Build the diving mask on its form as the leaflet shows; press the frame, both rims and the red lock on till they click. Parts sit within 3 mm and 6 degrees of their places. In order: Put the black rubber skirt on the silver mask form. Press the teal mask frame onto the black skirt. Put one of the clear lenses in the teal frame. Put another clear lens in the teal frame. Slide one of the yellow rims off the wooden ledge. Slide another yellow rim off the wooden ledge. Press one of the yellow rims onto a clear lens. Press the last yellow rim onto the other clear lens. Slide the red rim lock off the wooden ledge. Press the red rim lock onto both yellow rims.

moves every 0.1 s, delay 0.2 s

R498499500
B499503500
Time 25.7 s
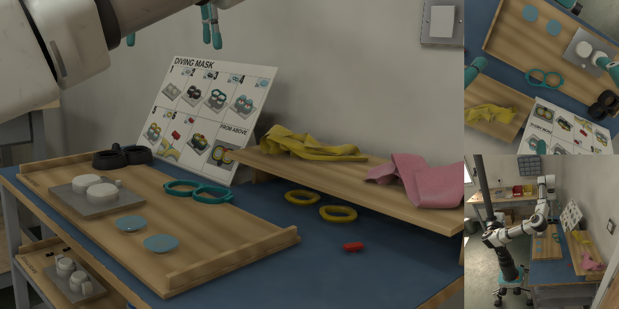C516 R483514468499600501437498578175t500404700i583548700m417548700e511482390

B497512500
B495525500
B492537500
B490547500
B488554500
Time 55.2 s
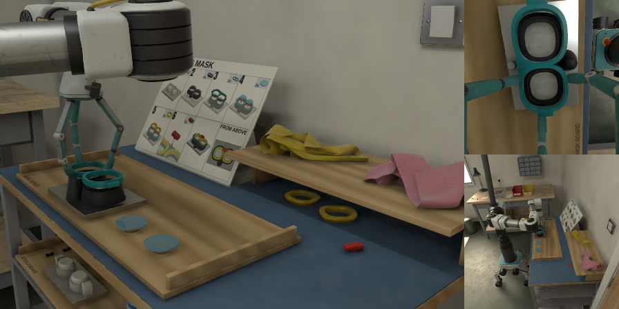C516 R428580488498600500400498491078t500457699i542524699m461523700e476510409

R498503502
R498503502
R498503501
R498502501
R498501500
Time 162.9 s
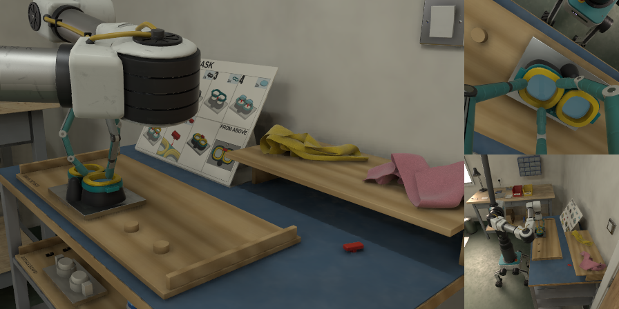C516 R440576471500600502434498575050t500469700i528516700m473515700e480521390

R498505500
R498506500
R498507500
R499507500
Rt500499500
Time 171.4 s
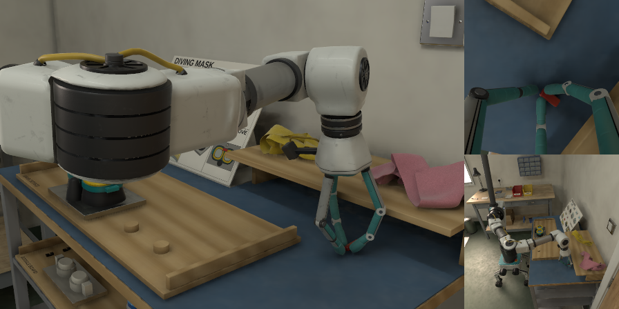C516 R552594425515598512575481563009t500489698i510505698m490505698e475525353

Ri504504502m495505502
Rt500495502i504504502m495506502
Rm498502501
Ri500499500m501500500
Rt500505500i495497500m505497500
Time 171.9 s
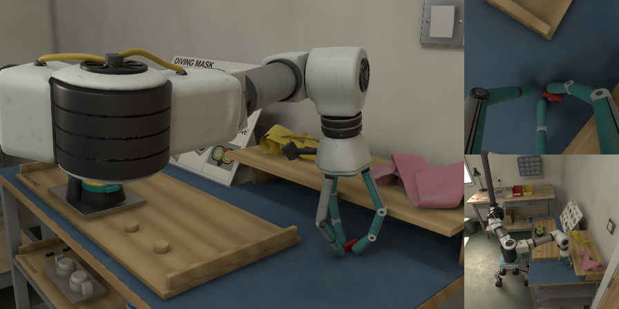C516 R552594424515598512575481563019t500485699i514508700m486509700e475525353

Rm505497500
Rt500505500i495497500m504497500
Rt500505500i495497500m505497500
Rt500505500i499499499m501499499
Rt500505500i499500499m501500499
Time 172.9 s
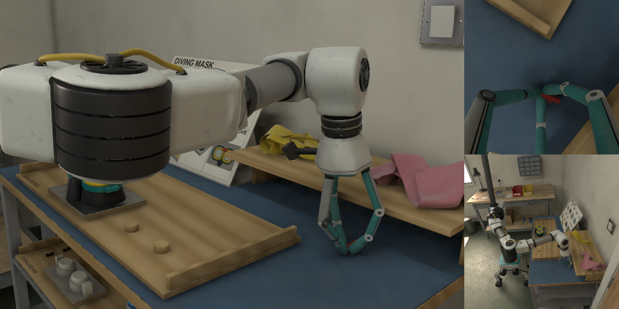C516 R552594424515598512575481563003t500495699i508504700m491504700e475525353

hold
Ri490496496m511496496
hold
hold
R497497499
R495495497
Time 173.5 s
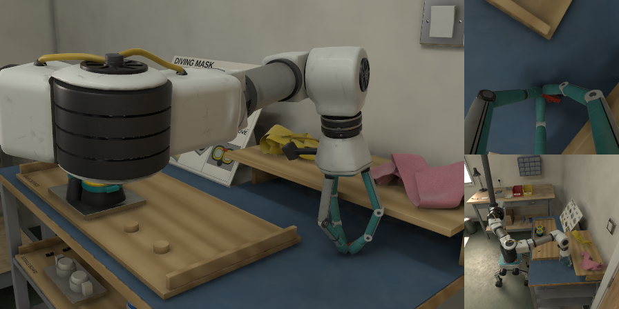C516 R552594424515598512575481563002t500495698i508503700m491504700e475525353

R491494494
R489494490
R486496487
R485497485
R483498484499500501500
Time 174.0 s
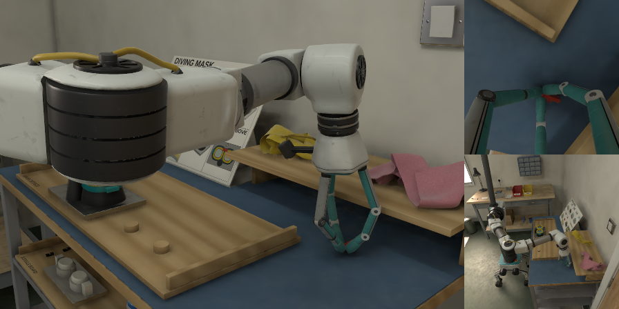C516 R550593423515598512575481563002t500495698i508503700m491504700e474525350

R482498484
R482498484499500502500
R482498484499500502500
R484500485499500502500
R486501487
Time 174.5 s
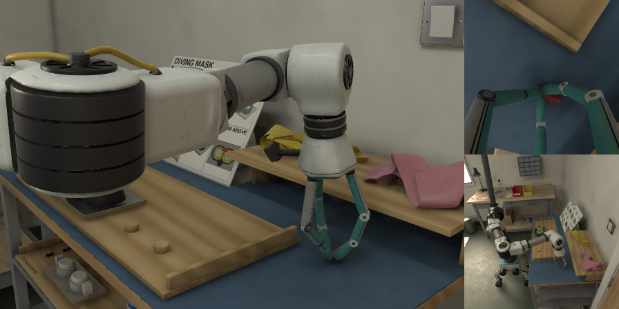C516 R543593415514598511576483563002t500495698i508503700m491504700e470524340

R489502490499500501500
R492502493t500504499i489496496m512497496
hold
hold
hold
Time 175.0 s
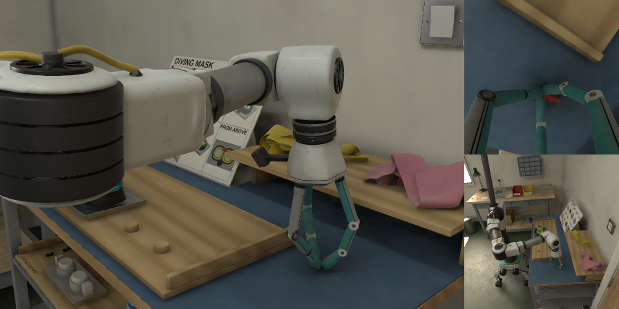C516 R539594410512599510576484563002t500495698i508503700m492504700e468524336

hold
Rt500502499i495498498m506498498
Rt500500499i500500501m500500501
Rt500499500i501500500m499501500
Rt500498500i501501500m499501500
Rt500497500i501501499m498501499
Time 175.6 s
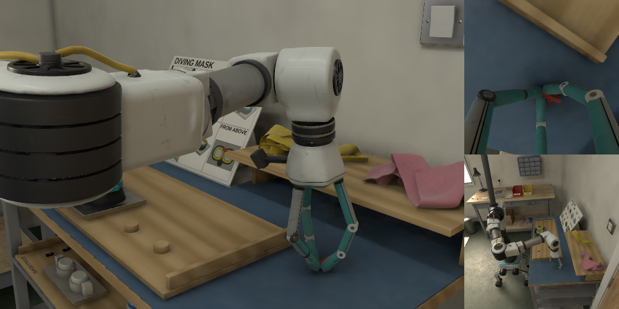C516 R538594410512599509576485563003t500495699i509503700m491504700e468524335

Rt500497500i502502499m498501499
Rt500495501i503502500m497502500
Ri502502500m499501500
Rt500496501m500501500
hold
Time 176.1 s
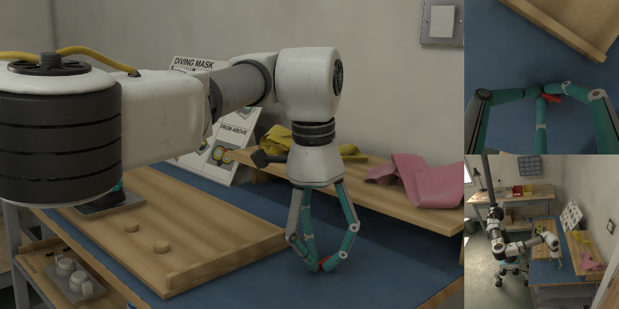C516 R538594410512599509576485563011t500490699i511505700m488506700e468524336

Ri499500500
hold
R498497501
R498495501
R498492501
R499491500
R499490501500502500500
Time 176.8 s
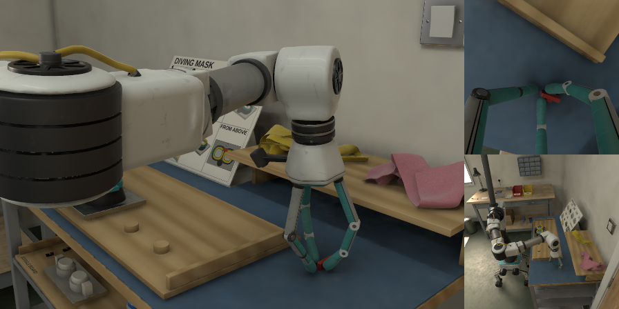C516 R538593410512599509576485563014t500487700i511506700m488507700e468524336

R499490501500505500500
R499492502500509500500
R499494502500515501500
R500497502500519502500e504498507
R501498502500522502500
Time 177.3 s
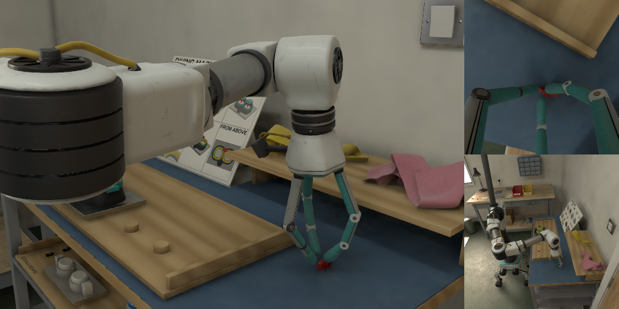C516 R538590410512599509580485558014t500487700i511506700m488507700e468523336

R500498502500523502500
R500498502500524502500
R500499502500524503500
R501499503500524503500
R501498503500523502500
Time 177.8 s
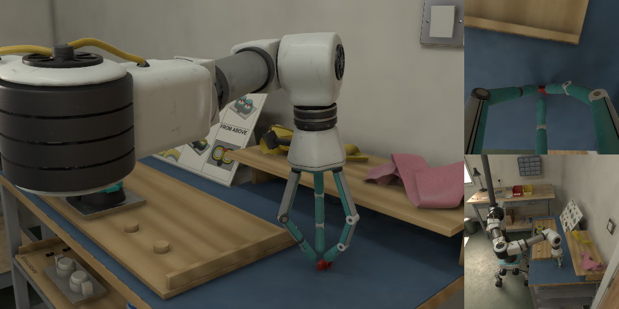C516 R538590411511599505595488528014t500487700i511506700m488507700e470523339

R500498503500523502500
R500498502500523502500
R501498503500524502500
R501498503500524503500
R500498503500524503500
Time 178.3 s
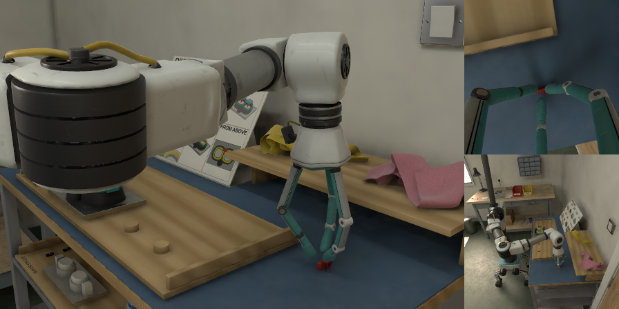C516 R539590412508600501599492493014t500487700i511506700m488507700e472523343

R500498503500523502500e504500510
R500498502500523502500
R500498501500523502500
R500500502500523502500
R501501502500521502500
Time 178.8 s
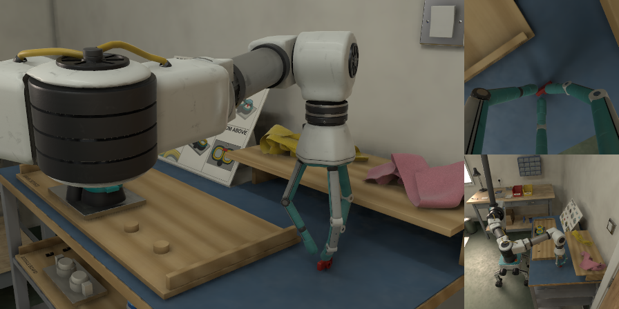C516 R539590413504600499591496459014t500487700i511506700m488507700e473523346

R500500501500518502500
R500499501500514501500
R499499501500510501500
R499498501
hold
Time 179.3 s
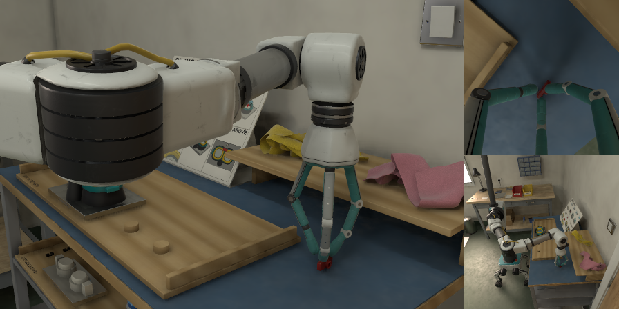C516 R539591413501600498576498435014t500487700i511506700m488507700e474524349

R499498500500501500500
hold
hold
R498499501500501499500
R498499502500503499500
R497500502500504500500
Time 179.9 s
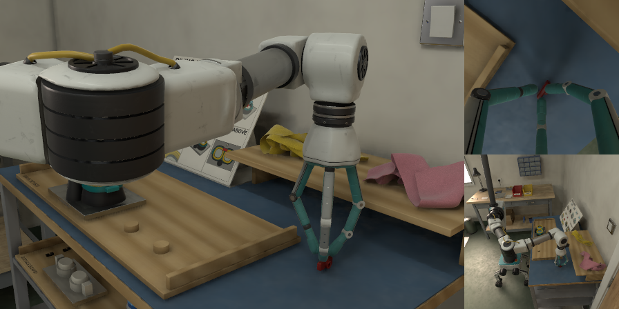C516 R539591414500600498574499433014t500487700i511506700m488507700e474524350

R498501502500505500500
R498501501
R498501500
R498500500
R498500500
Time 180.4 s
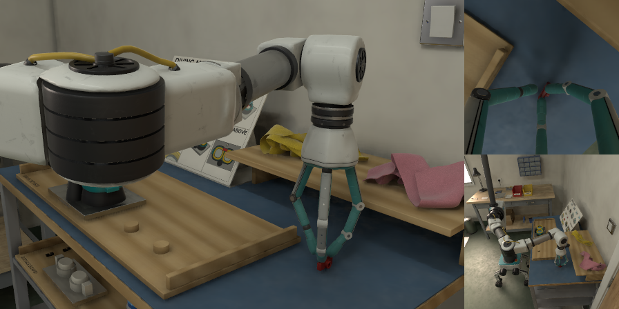C516 R539591414501600498570498429014t500487700i511506700m488507700e474525350

R498501501i500501500
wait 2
R499501500
R499500499
R500500499
R500500498i501501500
R500500498
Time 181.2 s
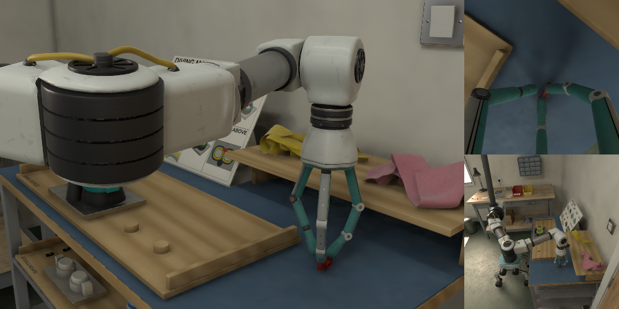C516 R539592414501600498570498429014t500487700i511506699m488507699e474525350

R500500498e501497501
R500499498
R500499498
R500498498
R500498499i501501501
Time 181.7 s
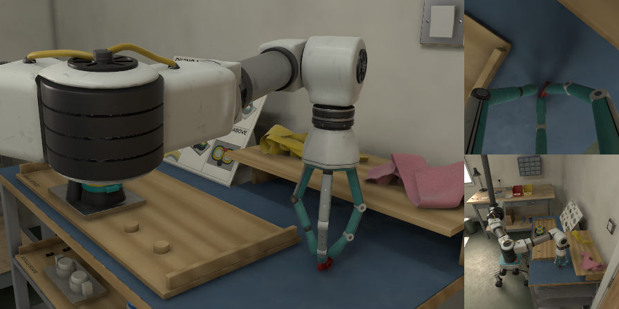C516 R539592414501600498570498429013t500487700i512507699m489506699e474524350

R500498499m499502501
R500498499i500500501
R500498499
R501498499
hold
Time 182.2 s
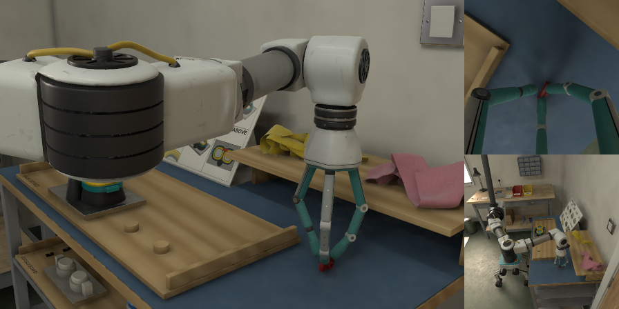C516 R540592413501600498570498429014t500487700i512507700m489507700e474524349

R500499499
Rm500500499
Ri501500500
Rm500499500
hold
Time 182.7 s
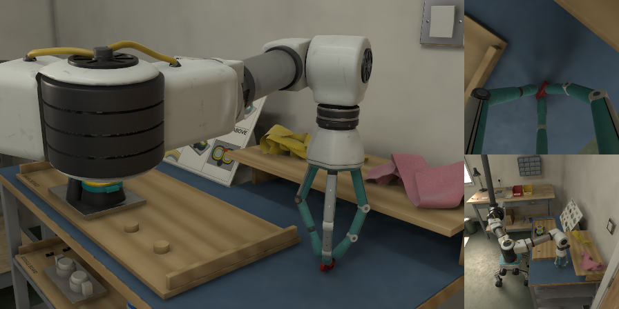C516 R541591413501600498570498429014t500487700i511506700m488507699e474524350

Ri501501500
hold
hold
hold
Ri499500500
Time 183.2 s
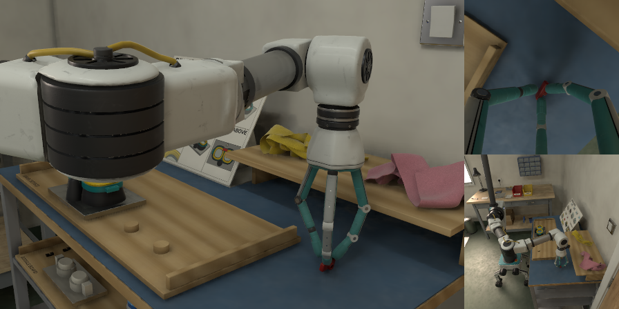C516 R541591413501600498570498429014t500487700i512507700m488506700e474524350

R499499500
Rm500501500
R500500499
hold
R500499499
R500499499
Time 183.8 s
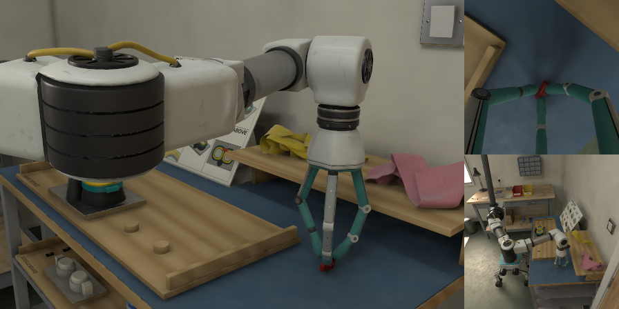C516 R541592412501600498570498429014t500487700i511507700m488506699e474524350

R500499499i501500500
R500499498
R500499498
R500499498
R500499499
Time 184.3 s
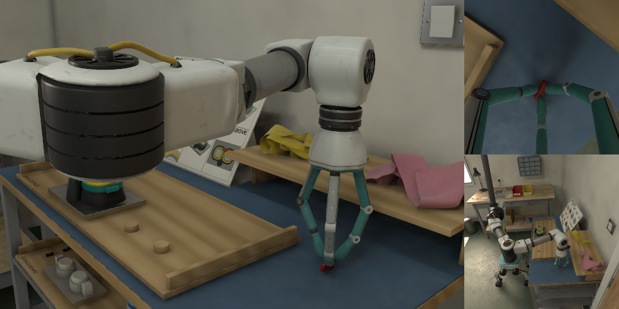C516 R541592412501600498570498429013t500487700i511506699m489507699e474524350

R500499499
R500498499
R500498499
hold
hold
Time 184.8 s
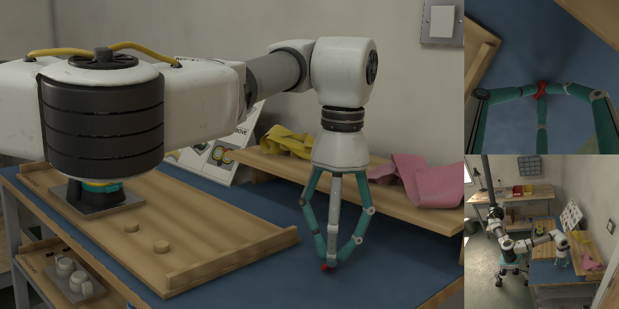C516 R542592411501600498570498429014t500487700i512506699m489507699e474524350

hold
R499498499
hold
R500498498
R500498499
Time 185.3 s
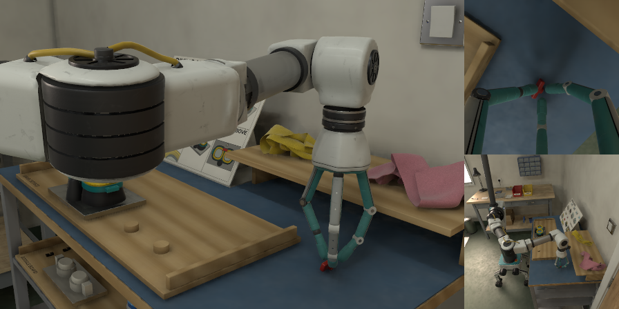C516 R542592411501600498570498429014t500487700i512506699m489507700e474524350

R500498499
R500498500
R500498499
R500498499
R500498499
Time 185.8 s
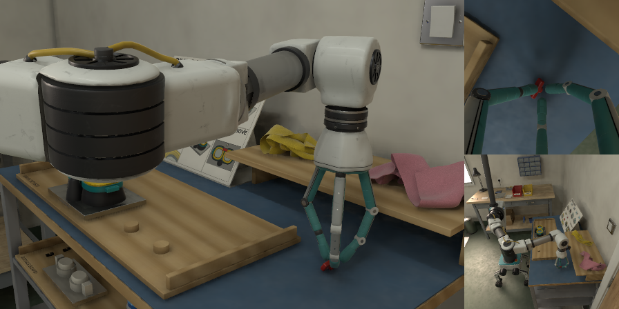C516 R543592410501600498570498429014t500487700i512506699m489507700e474524350

R500497499
R500498499
R500498498
R500498498
hold
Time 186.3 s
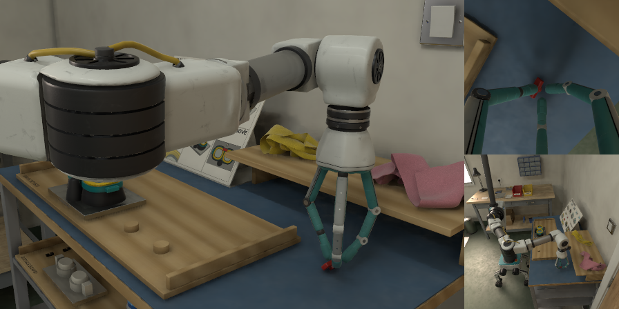C516 R544591410501600498570498429014t500487700i512506699m489507700e474524350

R500498498
R500498498
R500498498
R500498498
R500498498
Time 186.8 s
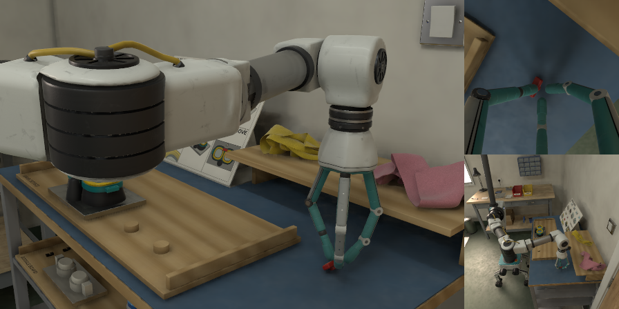C516 R544591409501600498570498429014t500487700i512506699m489507700e474524350

R500499499
hold
R499499500
hold
hold
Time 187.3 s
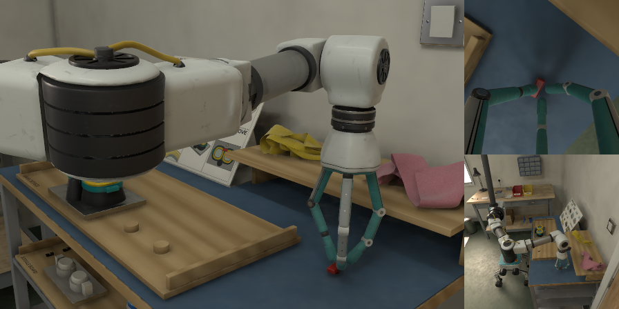C516 R545591408501600498570498429014t500487700i512506699m489507700e474524350

R498497500t500494500i505503500m495502500
R498496501t500489500i510506500m490505500
Rt500485500i513508500m486507500
R497497502500499500500m490506500
R496497502
R495497503500498500500
R495497503500498500500
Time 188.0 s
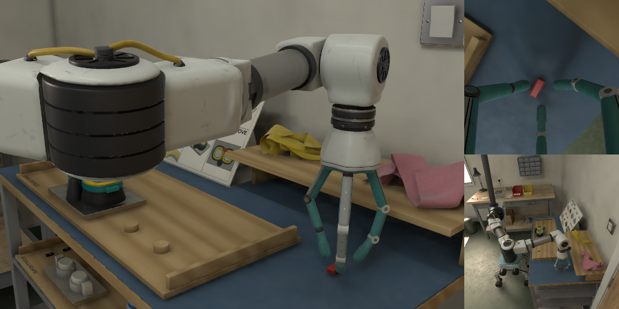C516 R545591408501600498570498429043t500472700i524514699m476514700e475523350

R495498504500498500500
R495499504500498500500
R494499504500497500500
R494499504
R494499503500498500500
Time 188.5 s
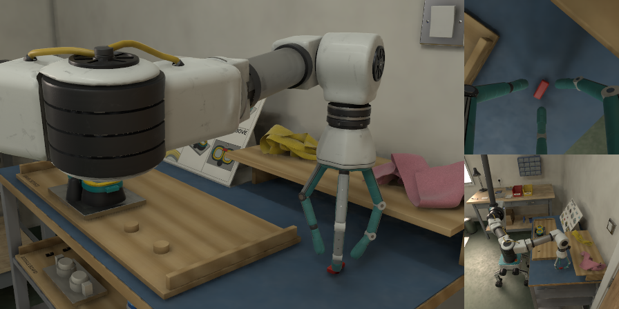C516 R543590410501600498572499431046t500470700i526515699m474515700e475523350

R495499503500498500500
R495500503
hold
R497501502500499500500
R498502501
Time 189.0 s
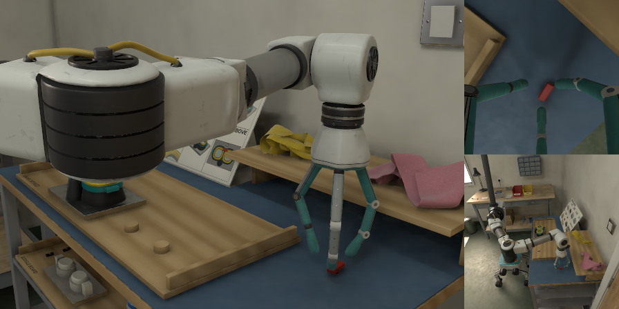C516 R542591411501600499574499433046t500470700i526515699m474515700e474524350

R498503501
R499503500
R499503500
R499503500
R498503500
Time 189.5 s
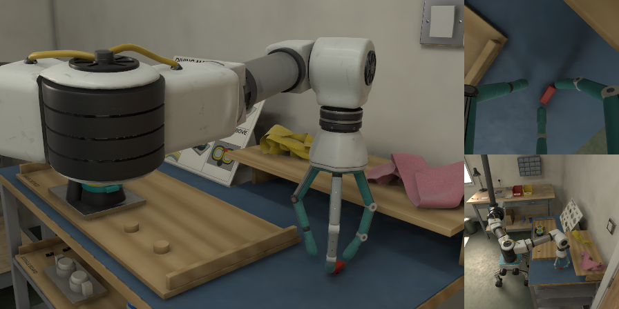C516 R541592412500600498575499434046t500470700i526515699m474515700e474524350

R498503500
R498502500
R499501500
hold
hold
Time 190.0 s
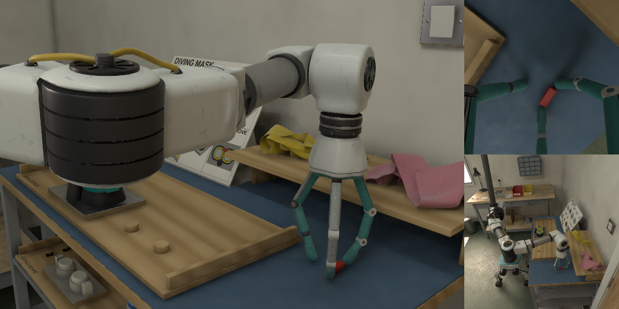C516 R541594412500600499575499434046t500470700i526515699m474515700e474525350

hold
R498498500
R497498500500501500500t500503500i498499500m503498500
Rt500509500i493496500m507496500
Rt500502499i498499499m502499499
Rt500506498i492495498m508496498
R499498500t500506498i489494497m511494497
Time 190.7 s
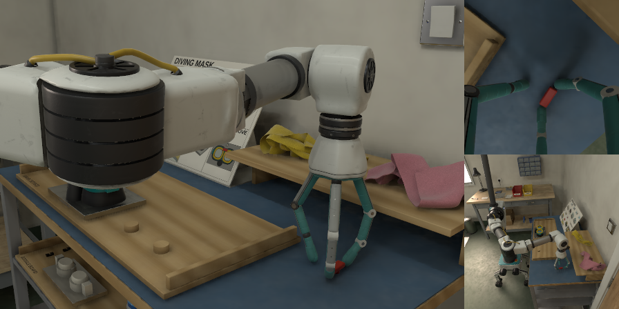C516 R541594412500600499575499433040t500474700i523514699m477513700e474525349

hold
Rt500504499
hold
R498498500
hold
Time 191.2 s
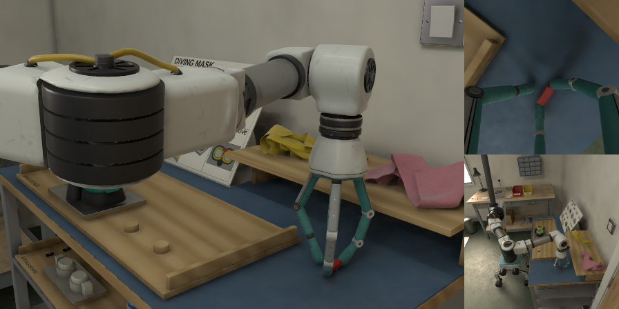C516 R541594411500600499574499433029t500483697i521508699m479508699e474525349

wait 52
R498496500
R498494500
R499493500
R499492500
R498491500
R498488501
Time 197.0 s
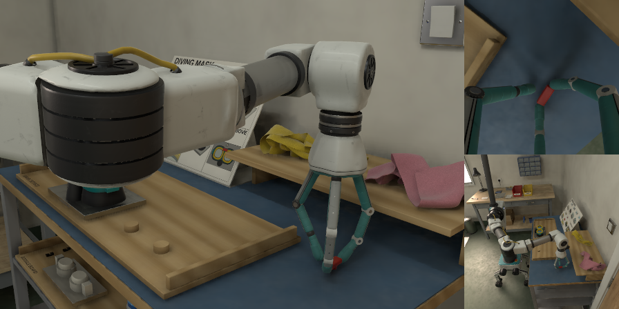C516 R541593411500600499574499433029t500483697i521508699m479508699e474525349

R498487500
hold
hold
hold
R499498501
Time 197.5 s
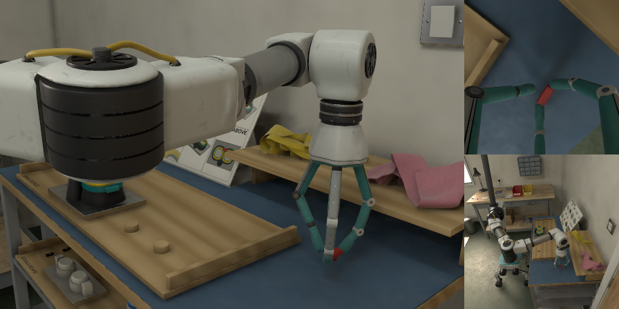C516 R541589411500600499574499433029t500483697i521508699m479508699e474524349

hold
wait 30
R497493501
R494487502
R491478505
R486473508
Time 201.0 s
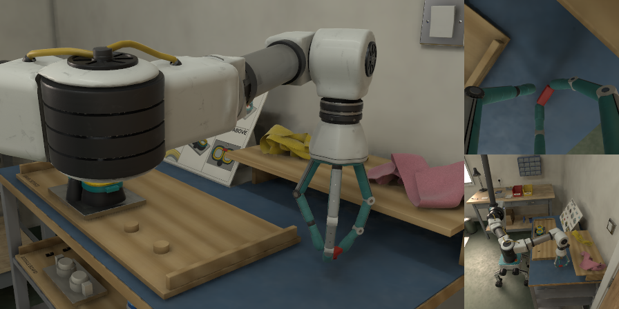C516 R541589412500600499574499433029t500483697i521508699m479508699e474524350

R478471514500497499500e501491500
R469474520500493500500e500491499
R462481525500488500500e500493499
R459488528500484500500
R457494528499481500500
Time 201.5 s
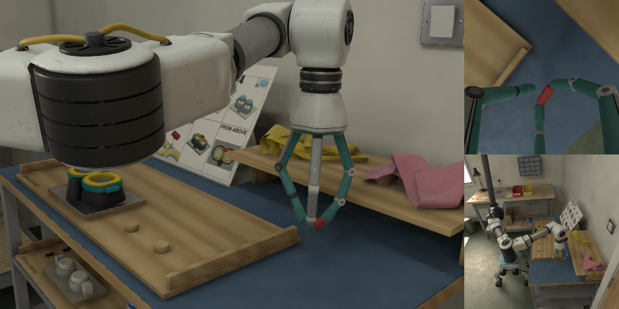C516 R533578417501600499578498437029t500483697i521508699m479508699e474520349

R456495528500480500500
R456496527500480501500
R456497527500480501500
R457497528500480501500
R456496528500480501500
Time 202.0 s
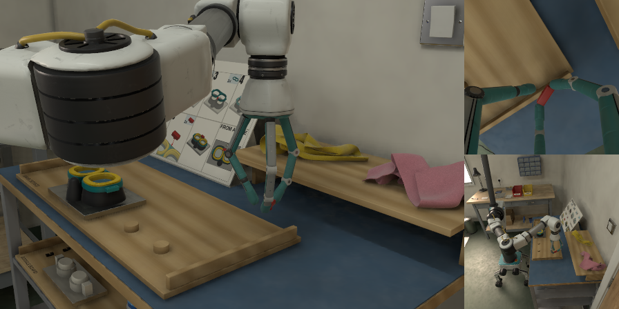C516 R515576429502600499592498461029t500483697i521508699m479508699e474520349

R456495528500481501500e504499512
R455495528500481500500e504498513
R456494528500480500500
R456494527500480500500
R457495526500480501500
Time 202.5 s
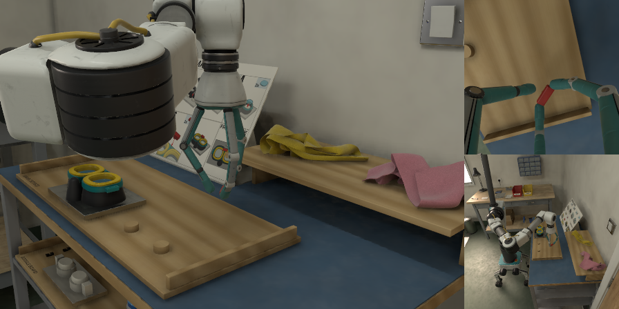C516 R497575441502600499599498490029t500483697i521508699m479508699e476520354

R457495526500481501500
R457496528500480501500
R456496528500480500500
R456496528500480500500e505498527
R456495528500481500500
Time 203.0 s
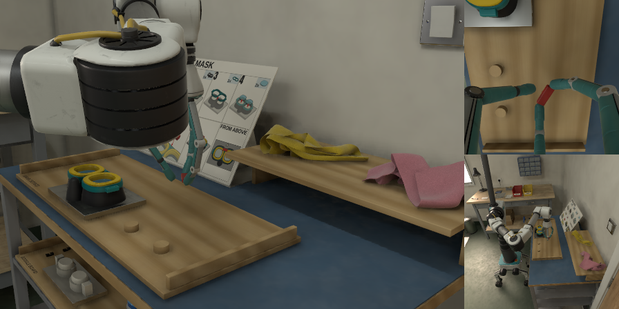C516 R479573452502600499598498519029t500483697i521508699m479508699e478520363

R456494527500481501500
R456493527500480501500
R456494526501480501500e501488530
R456495526501481500500e500484530
R457498526500484500500e499487533
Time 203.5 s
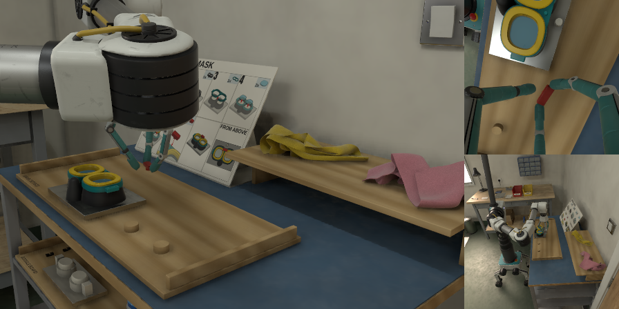C516 R461571464502600500588498547029t500483697i521508699m479508699e480519377

R458502525500487500500
R462504524500492500500
R467504522
R474503517
R481501512
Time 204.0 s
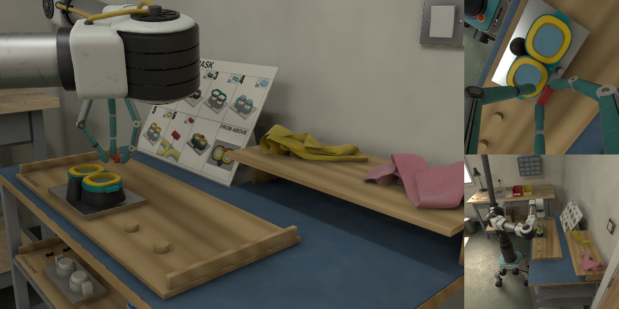C516 R443572476502600500577498564029t500483697i521508699m479508699e479515396

R489500507
hold
hold
R498499500
hold
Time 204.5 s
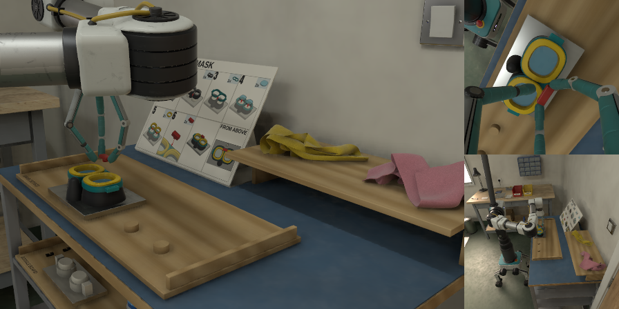C516 R438573479502600500577498564029t500483697i521508699m479508699e478515400

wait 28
R499500501
R499502502
R499504502500499501500
R498506502
R499506501
R499507501499500500500
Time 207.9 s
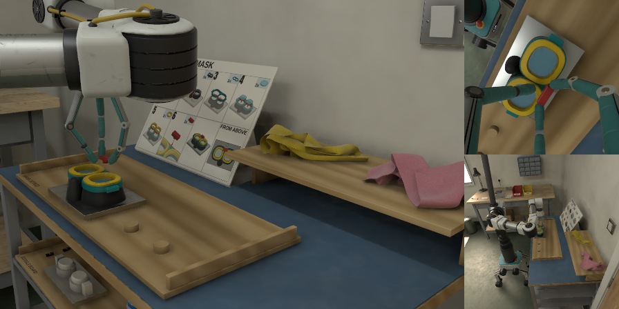C516 R438574480501600500576499565029t500483697i521508699m479508699e478516401

R499506501
R499506500
R498504500
R498503500
hold
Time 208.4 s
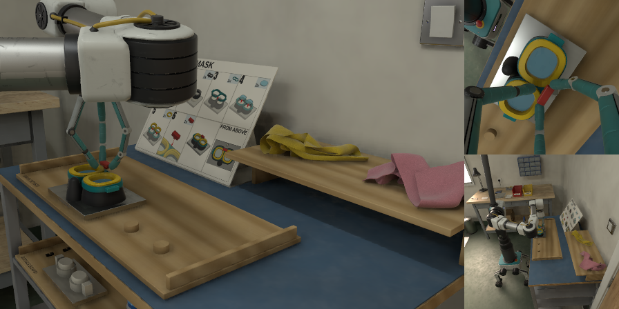C516 R438577480501600500576500565029t500483697i521508699m479508699e478518401

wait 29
R499499500
R500499500
hold
R500500500
hold
R499501500
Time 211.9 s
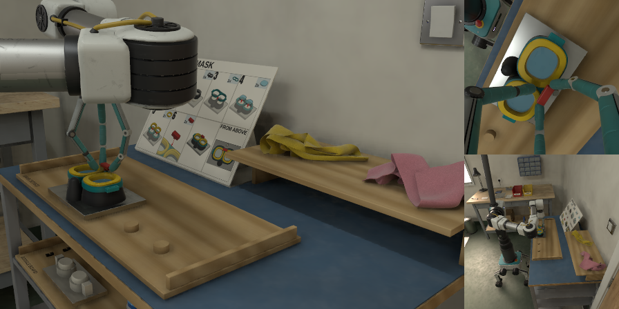C516 R438577480501600500576499565029t500483697i521508699m479508699e478518401

R499501500
R499501500
hold
hold
hold
